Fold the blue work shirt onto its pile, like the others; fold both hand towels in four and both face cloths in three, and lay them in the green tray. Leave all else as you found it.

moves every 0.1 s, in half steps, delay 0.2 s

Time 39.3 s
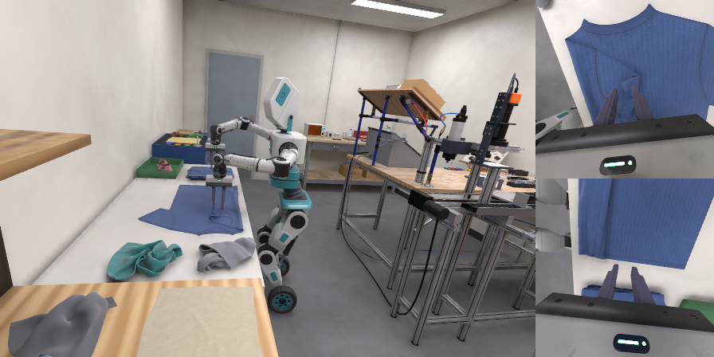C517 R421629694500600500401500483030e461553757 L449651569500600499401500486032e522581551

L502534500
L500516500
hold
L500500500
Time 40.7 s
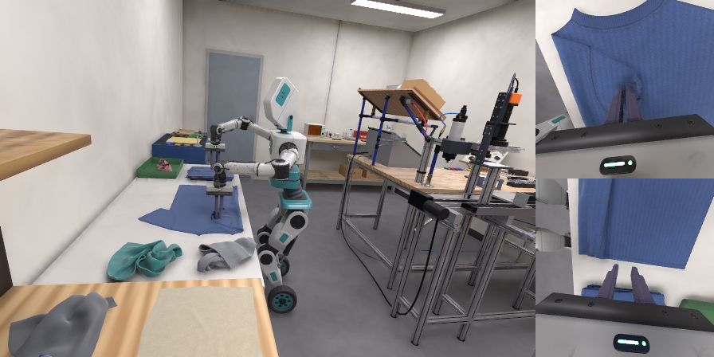C517 R421629694500600500401500483030e461553757 L450659569500600499401500486008e522582552

L500500500500500500497
hold
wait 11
L500490500
L498480500
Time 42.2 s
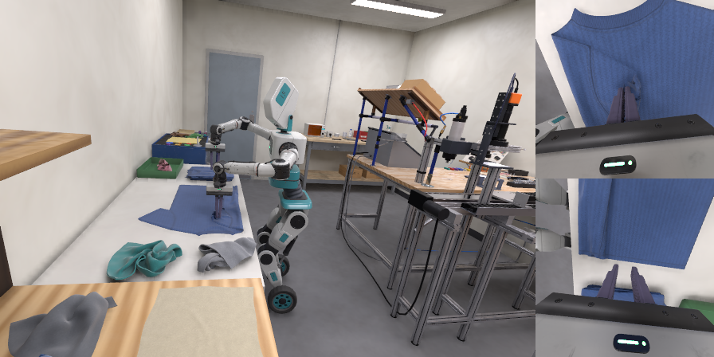C517 R421629694500600500401500483030e461553757 L450659569500600499401500486003e522582552

L494470499
L492466497
L484470496
L475476494500498500500
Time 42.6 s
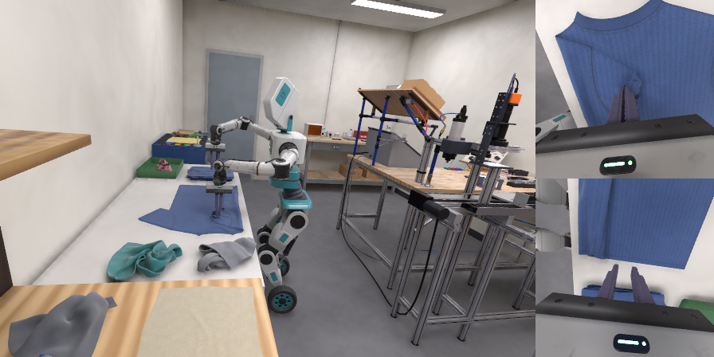C517 R421629694500600500401500483030e461553757 L449654569500600499401500486003e522581552

L467488493
L465498493
L463502493
L461502492
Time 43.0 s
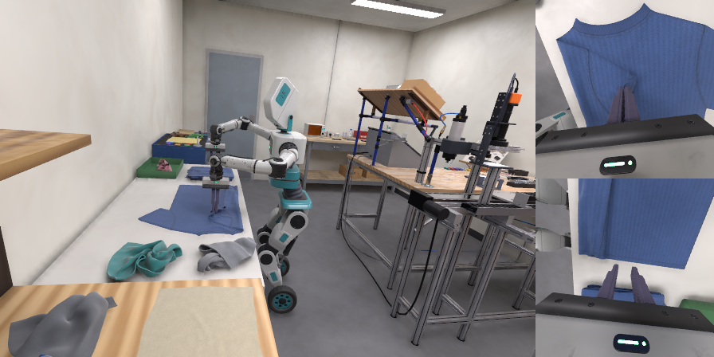C517 R421629694500600500401500483030e461553757 L443649568501600500401500485003e516582553

L463502493500500500500e466498513
L465504493500500498500e459496516
L467512493499500494500
L468520495499500492500
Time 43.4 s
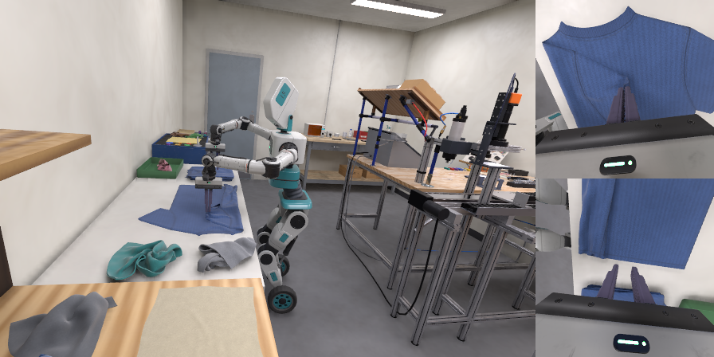C517 R421629694500600500401500483030e461553757 L435650566501600500401501485003e508582556

L472526496501500494500
L479528495501500494500
L484524496
L490516499498500498500
